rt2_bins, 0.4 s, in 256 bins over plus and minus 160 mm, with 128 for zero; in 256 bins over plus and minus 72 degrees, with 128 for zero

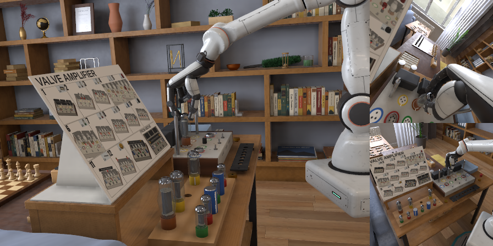R 568 -238 949, 0 0 -100, 83 -56 0, 23, tips 22 42 176, 34 86 178, 9 86 177, -14 61 80, -31 59 72. Base. Camera 700 1028 1178, -10 -98 -20, -99 12 -6

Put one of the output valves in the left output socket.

0 129 128 133 128 128 128 240 129 128 128 128 127 127 128 128 128 128 128 128 128 128 128 128 128 128
